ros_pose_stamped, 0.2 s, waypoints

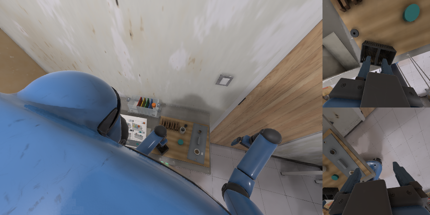R 547 -251 216, 0 0 -100, 0 -100 0, 94. L 279 201 112, 0 0 -100, -18 -98 0, 33. Base. Head 38 55. Camera 87 44 936, 45 35 -82, 62 -79 0
right_pose: {position: {x: 0.5467, y: -0.2511, z: 0.2161}, orientation: {x: -1.000, y: 0.000, z: 0.000, w: 0.000}}
right_gripper: {position: 0.0940}
left_pose: {position: {x: 0.2792, y: 0.2007, z: 0.1124}, orientation: {x: -0.996, y: 0.089, z: -0.002, w: 0.001}}
left_gripper: {position: 0.0333}
base: {forward: 0.0000, left: 0.0000, turn_left: 0.000}
head: {pan: 0.663, tilt: 0.960}

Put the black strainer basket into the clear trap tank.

right_pose: {position: {x: 0.5470, y: -0.2511, z: 0.2159}, orientation: {x: -1.000, y: 0.000, z: 0.000, w: 0.000}}
left_pose: {position: {x: 0.2740, y: 0.2005, z: 0.1035}, orientation: {x: -0.994, y: 0.108, z: -0.002, w: 0.001}}
